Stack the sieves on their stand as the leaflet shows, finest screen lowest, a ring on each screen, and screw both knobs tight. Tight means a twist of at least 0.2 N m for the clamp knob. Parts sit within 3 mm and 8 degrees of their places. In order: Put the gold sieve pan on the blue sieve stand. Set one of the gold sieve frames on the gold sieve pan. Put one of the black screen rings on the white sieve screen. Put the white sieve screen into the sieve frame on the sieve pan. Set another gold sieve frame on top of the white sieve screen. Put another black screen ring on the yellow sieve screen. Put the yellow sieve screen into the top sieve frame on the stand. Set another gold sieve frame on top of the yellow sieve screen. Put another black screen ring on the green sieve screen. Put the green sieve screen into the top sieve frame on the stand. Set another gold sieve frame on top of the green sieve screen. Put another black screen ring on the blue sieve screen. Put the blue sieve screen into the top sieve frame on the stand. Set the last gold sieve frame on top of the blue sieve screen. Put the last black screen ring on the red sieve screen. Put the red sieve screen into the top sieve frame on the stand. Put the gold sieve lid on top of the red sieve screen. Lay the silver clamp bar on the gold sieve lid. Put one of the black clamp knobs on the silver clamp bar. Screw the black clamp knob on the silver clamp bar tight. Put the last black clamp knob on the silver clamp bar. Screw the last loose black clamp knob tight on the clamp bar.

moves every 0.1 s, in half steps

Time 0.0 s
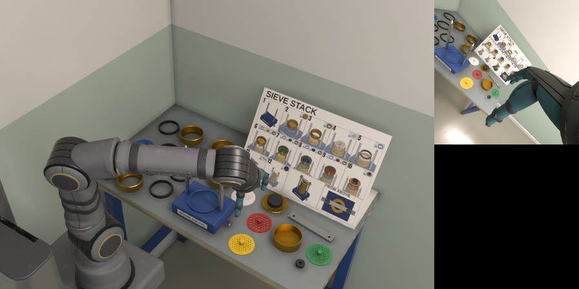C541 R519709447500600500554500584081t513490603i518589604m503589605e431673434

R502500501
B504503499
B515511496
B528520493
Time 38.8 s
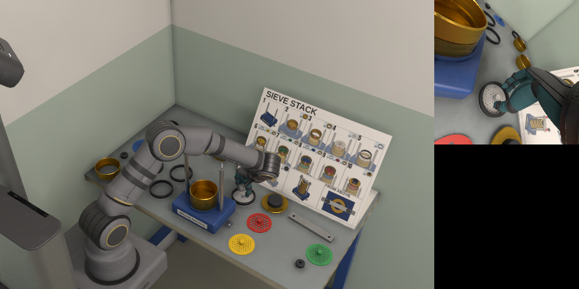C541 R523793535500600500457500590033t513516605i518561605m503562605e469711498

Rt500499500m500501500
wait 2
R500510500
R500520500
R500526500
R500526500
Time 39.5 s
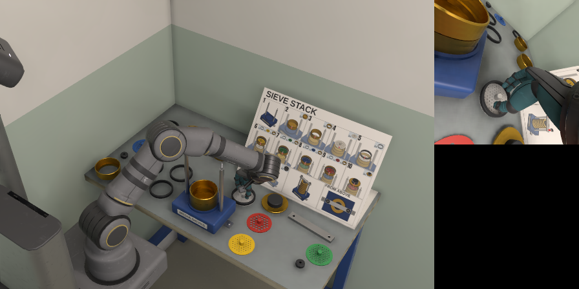C541 R523795535500600500457500590034t513516605i518563605m503563605e470712498

R500518500
hold
hold
Rt500503500i500497500m500497500
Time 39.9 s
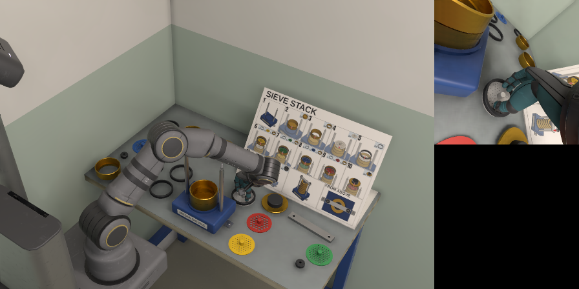C541 R523797535500600500457500590034t513516605i518563605m503563605e470712498

Rt500506500i500495500m500495500
Ri500495500m500495500
Rt500505500i500495500m500495500
Rt500505500i500495500m500495500
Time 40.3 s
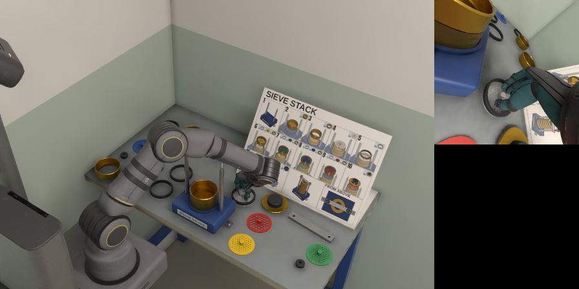C541 R523797535500600500457500590023t513522605i518557605m503558605e470712498

Rt500504500i500495500m500495500
Rt500504500i500495500m500495500
Rt500505500i500494500m500495500
Rt500505500i500494500m500495500
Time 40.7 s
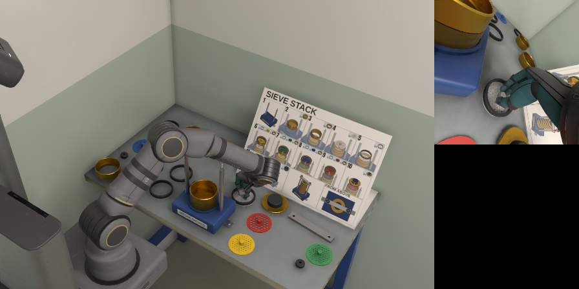C541 R523797535500600500457500590013t513526605i518551606m503552605e470712498

Rt499505500i500494500m500495500
Rt499500500i500498500m500495500
Ri500499499m500495500
Rt500506498i499495498m500499499
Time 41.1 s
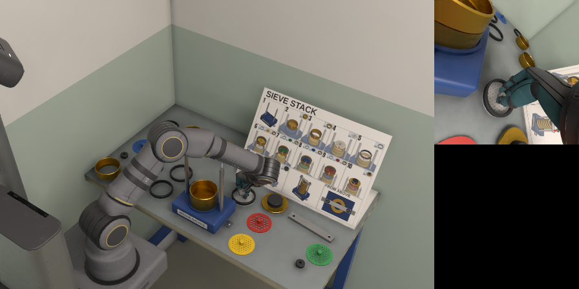C541 R523797535500600500457500590008t512527605i518548606m503547606e470712498

Rt501511497i499493498m500499499
Rt501513496i499493498m500499498
hold
hold
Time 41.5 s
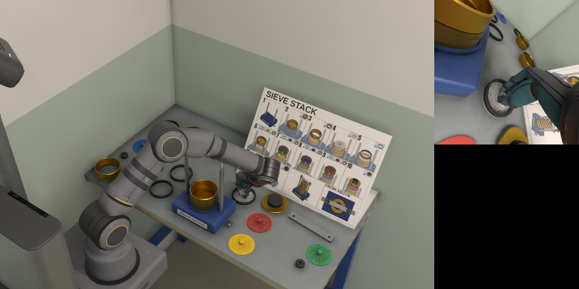C541 R523797535500600500457500590006t512529605i518547606m503548605e470712498

R502498501m500497499
R502496501i500492498
R500492500t502511497
R500486500i499492497
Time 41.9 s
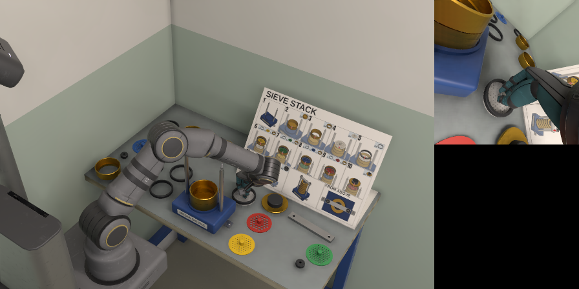C541 R523797535500600500457500590005t512530604i518547606m503548605e470712498

R500476500m501496498
R501464498
R498444492500502500500t502512496i499492497
R494424482500506500500
